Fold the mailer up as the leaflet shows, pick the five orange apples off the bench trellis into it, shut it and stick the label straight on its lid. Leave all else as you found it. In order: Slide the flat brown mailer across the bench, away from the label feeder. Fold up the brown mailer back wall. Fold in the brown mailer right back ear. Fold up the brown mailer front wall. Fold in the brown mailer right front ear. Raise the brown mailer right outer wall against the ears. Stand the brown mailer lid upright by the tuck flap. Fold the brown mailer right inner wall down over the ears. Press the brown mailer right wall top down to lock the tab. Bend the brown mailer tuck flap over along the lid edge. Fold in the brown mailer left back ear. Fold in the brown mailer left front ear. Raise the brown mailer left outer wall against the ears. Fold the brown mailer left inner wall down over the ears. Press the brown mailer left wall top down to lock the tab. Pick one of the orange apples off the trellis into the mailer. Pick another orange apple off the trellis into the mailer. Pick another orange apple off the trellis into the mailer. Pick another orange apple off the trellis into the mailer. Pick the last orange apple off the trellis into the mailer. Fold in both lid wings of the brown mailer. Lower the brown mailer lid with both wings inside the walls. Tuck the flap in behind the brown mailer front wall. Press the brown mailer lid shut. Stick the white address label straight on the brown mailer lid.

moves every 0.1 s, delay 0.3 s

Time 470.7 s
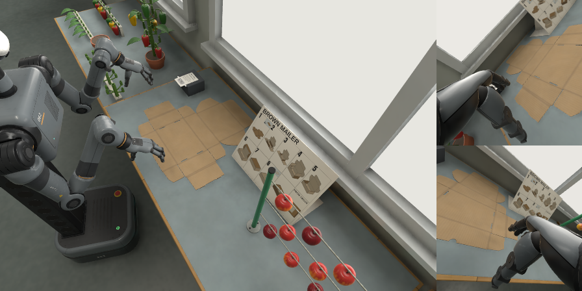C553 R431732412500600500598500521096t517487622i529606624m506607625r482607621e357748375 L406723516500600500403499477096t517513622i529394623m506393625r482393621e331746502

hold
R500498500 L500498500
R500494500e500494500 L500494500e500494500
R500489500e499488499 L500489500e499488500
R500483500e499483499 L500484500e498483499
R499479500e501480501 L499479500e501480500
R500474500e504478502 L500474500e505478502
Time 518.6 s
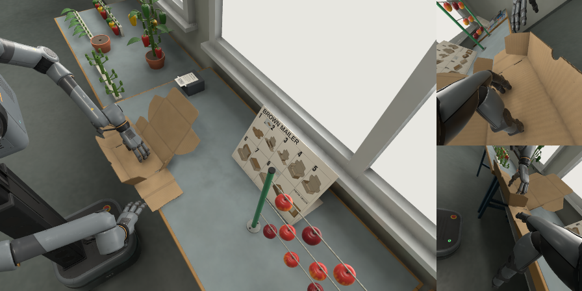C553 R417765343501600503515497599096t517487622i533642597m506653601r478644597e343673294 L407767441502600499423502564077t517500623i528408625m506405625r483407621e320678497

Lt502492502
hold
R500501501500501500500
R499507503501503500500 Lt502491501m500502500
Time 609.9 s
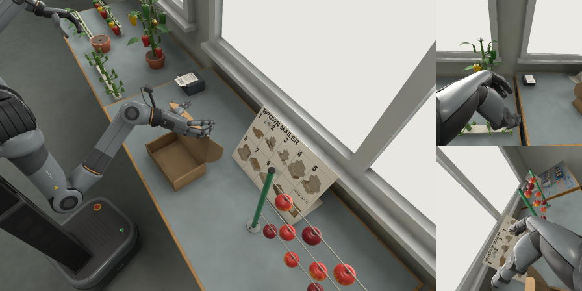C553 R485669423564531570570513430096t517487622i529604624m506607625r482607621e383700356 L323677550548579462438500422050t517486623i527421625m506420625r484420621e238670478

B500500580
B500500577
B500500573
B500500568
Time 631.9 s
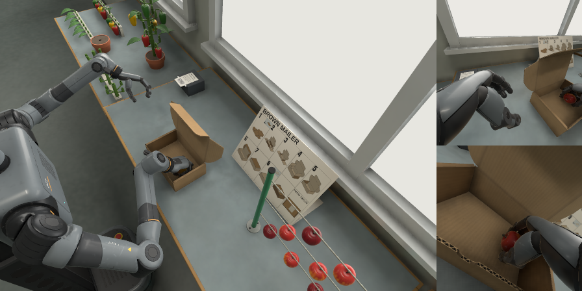C553 R462767414500600500580500560043t521526625i527590626m506581628r488533595e448720309 L413722490530579446412500452050t517486623i527421625m506420625r484420621e308715457

Rt499492499m500502499
Rt499493499m500502499
Rt499493499i500502499m500503499
Rt499493499m500503499
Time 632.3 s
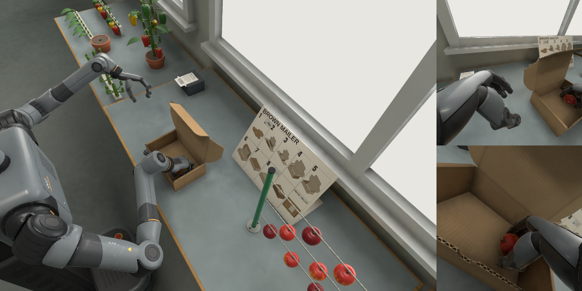C553 R462767414500600500580500560055t520515625i528592626m506583626r488533595e448720309 L413722490530579446412500452050t517486623i527421625m506420625r484420621e308715457

Rm500503500
R499498500i500499500m500504500
R499486500t500499500m500504500
R499474499e508491501
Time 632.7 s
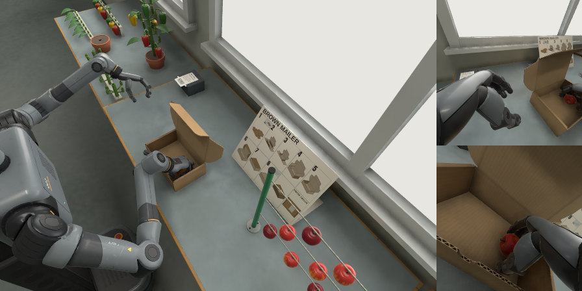C553 R462767414500600500580500560066t519507624i528594625m506586625r488533595e448720309 L413722490530579446412500452050t517486623i527421625m506420625r484420621e308715457

R497467496i500499500m500503500e509489500
R496464493e507490498
R505464485499501500500e508488490
R519466475499503500500
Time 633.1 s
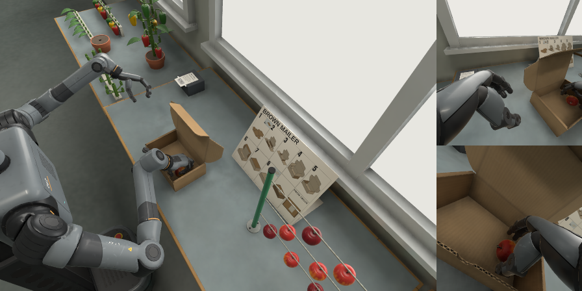C553 R462759414500600500580499560069t519505623i528593625m506590625r488533595e450718309 L413722490530579446412500452050t517486623i527421625m506420625r484420621e308715457

R530475463500509501500
R536485453502515501500
R543487454506516501500e496491458
R549485459509514502500e495488458
